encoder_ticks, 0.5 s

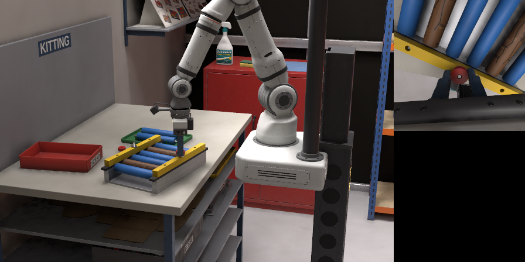R joints -31 17 137 1 26 12, 361 182 101, 0 1 -100, 31 -95 -1, 30. Torso joints 548. Base. Camera -233 2004 780, 27 -91 -30, -96 -28 0
1696,2242,3603,2055,2344,2189,30,548,0,0,2048

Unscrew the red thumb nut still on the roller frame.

1698,2240,3607,2057,2340,1396,20,548,0,0,2048
